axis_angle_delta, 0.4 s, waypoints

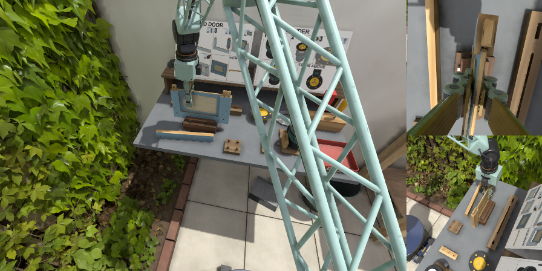R 792 456 960, 1 1 -100, 100 1 1, 8. Camera 56 226 1582, 64 14 -75, 21 -98 0

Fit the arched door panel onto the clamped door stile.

position: 0.1 0.0 -0.2; rotation: 0.02 -1.00 -0.03 0.5; gripper: 4.8
